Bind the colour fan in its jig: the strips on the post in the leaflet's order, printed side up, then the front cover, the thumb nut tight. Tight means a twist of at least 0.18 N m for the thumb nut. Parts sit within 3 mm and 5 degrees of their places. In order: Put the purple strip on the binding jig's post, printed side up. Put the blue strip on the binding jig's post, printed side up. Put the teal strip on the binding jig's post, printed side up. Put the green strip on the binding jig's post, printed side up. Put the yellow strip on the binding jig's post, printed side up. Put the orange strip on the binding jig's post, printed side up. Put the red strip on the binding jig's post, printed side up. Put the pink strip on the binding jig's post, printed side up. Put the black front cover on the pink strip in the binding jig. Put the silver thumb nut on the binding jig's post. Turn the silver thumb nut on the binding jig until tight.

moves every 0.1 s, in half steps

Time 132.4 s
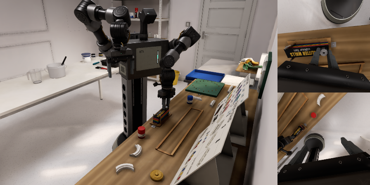C524 R476576478500600500411500454110e429500521 L541643514500600500579500561024e578537551

hold
hold
hold
L500500500500492500500
L502500500500464500500
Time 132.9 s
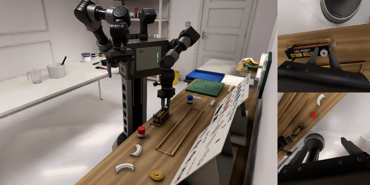C524 R476576478500600500411500454110e429500521 L541643514500600500580500560034e578537551

L502500500500430500500
L502500500500404500500
L502498500500390500500
L500500500500386500500
L500500500500386500500
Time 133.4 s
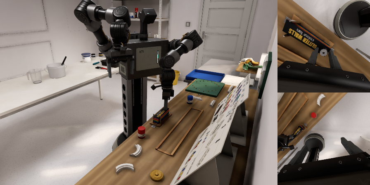C524 R476576478500600500411500454110e429500521 L541643514500600500508500600034e583543550

L500500500500386500500
L500500500500382500500
L500500500500384500500
L500500500500384500500
L500500502500384500500
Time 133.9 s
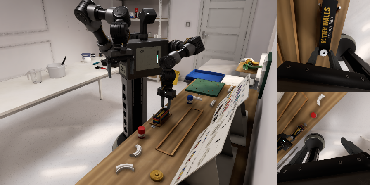C524 R476576478500600500411500454110e429500521 L541643514500600500423500564034e587551548

L500500500500384500500e502506498
L500500500500384500500e500498500
L500500500500386500500e498494502
L500500502500384500500e500504500
L500500500500384500500e498498500
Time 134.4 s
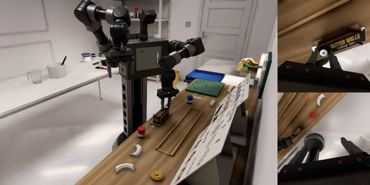C524 R476576478500600500411500454110e429500521 L541643514500600500411500455034e588552548

L500500500500384500500e498500500
L500500502500384500500e498496500
L500500502500384500500e500502500
L500500500500384500500e498498500
L500500500500384500500e500504500
